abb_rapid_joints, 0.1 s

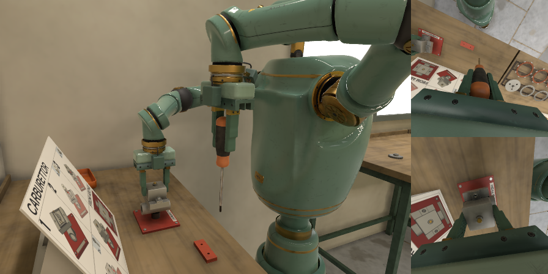R joints 86 8 -91 79 113 -104 3, 485 3 98, 0 0 -100, -98 -18 0, 55. L joints 144 58 -122 123 148 -104 110, 369 264 302, 0 0 -100, -34 94 0, 29. Torso joints 368. Base. Camera 549 777 444, -26 -94 -23, -97 26 3
T_ROB_R: MoveAbsJ [85.6,8.3,-91.1,78.6,113.4,-103.6,2.8], vmax, fine, tool0;
T_ROB_R: g_MoveTo 54.7;
T_ROB_L: MoveAbsJ [144.1,57.6,-122.5,123.3,148.1,-104.0,110.3], vmax, fine, tool0;
T_ROB_L: g_MoveTo 28.9;
Set_torso [368.0];
Set_base [0.0,0.0,0.0];

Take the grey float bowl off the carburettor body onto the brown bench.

T_ROB_R: MoveAbsJ [85.8,8.3,-91.1,78.8,113.6,-103.7,3.0], vmax, fine, tool0;
T_ROB_R: g_MoveTo 48.6;
T_ROB_L: MoveAbsJ [144.1,57.6,-122.5,123.4,148.1,-104.0,110.3], vmax, fine, tool0;
T_ROB_L: g_MoveTo 0.0;
Set_base [0.1,0.2,0.0];
